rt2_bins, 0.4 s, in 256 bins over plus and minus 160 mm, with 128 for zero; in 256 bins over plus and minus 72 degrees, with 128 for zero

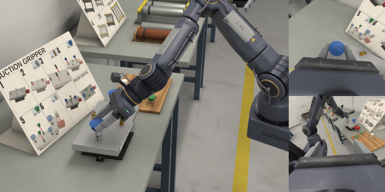R 394 -134 321, -13 95 -27, 98 8 -20, 110. L 469 618 147, 53 55 -64, 72 -70 0, 50. Camera -351 1575 951, 49 -72 -49, -82 -57 1

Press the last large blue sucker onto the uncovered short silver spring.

0 128 128 128 128 128 128 0 129 128 128 128 128 128 112
